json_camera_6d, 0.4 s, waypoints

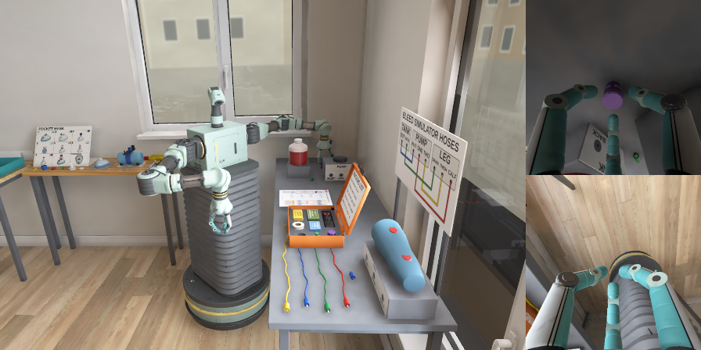R -170 233 1502, 3 94 35, -68 -24 69, 21, tips 0 -18 147, 16 9 147, -16 10 147. L 412 -95 2396, 3 94 35, 98 4 -20, 52, tips 0 34 147, 30 -17 147, -29 -17 146. Base. Camera 828, -3 -93 -35
{"right": {"position": [-0.170, 0.233, 1.502], "rotation": [-0.731, 0.262, -0.630, -0.682, -0.237, 0.692], "gripper": 0.021, "thumb": [0.000, -0.018, 0.147], "index": [0.016, 0.009, 0.147], "middle": [-0.016, 0.010, 0.147]}, "left": {"position": [0.412, -0.095, 2.396], "rotation": [0.201, -0.350, 0.915, 0.979, 0.044, -0.198], "gripper": 0.052, "thumb": [0.000, 0.034, 0.147], "index": [0.030, -0.017, 0.147], "middle": [-0.029, -0.017, 0.146]}, "base": [0.000, 0.000, 0.000]}

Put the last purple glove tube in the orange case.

{"right": {"position": [-0.171, 0.233, 1.501], "rotation": [-0.731, 0.263, -0.630, -0.681, -0.237, 0.692], "gripper": 0.021, "thumb": [0.000, -0.018, 0.147], "index": [0.016, 0.009, 0.147], "middle": [-0.016, 0.010, 0.147]}, "left": {"position": [0.412, -0.086, 2.399], "rotation": [0.201, -0.350, 0.915, 0.979, 0.042, -0.199], "gripper": 0.050, "thumb": [0.000, 0.031, 0.147], "index": [0.027, -0.015, 0.147], "middle": [-0.027, -0.016, 0.147]}, "base": [0.000, 0.000, 0.000]}
